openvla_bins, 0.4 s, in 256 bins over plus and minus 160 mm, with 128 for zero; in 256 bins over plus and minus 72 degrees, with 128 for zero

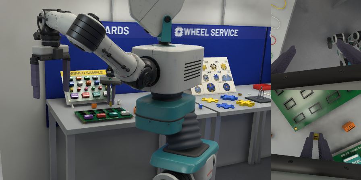R -150 78 1878, -3 98 22, -97 -8 22, 15. L -301 5 1113, -4 97 22, 54 -17 83, 128. Base. Camera 529, 3 -97 -22

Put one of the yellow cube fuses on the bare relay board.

112 106 92 129 117 125 0 128 128 128 128 128 128 255 128 128 128
